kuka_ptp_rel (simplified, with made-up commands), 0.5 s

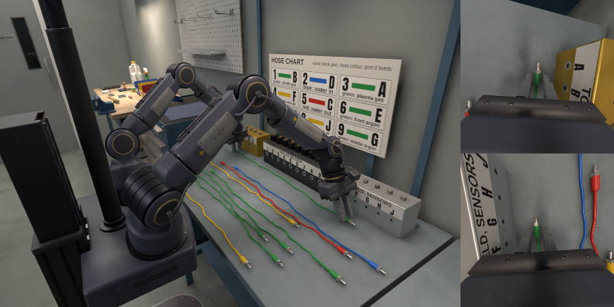R joints -16 60 -36 73 -13 45 98, 606 -314 25, 9 -35 -93, -99 1 -10, 22. L joints -2 53 -18 76 -37 40 109, 611 361 24, 19 34 -92, 98 0 20, 22. Torso joints 530. Base. Camera -25 -769 575, 43 81 -41, 87 -49 -7

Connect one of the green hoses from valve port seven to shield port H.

R: PTP_REL {A1 0.57, A2 1.07, A3 0.15, A4 -0.59, A5 0.17, A6 -0.55, A7 0.10}
L: PTP_REL {A1 0.14, A2 1.22, A3 -0.15, A4 -0.61, A5 0.06, A6 -0.54, A7 0.34}
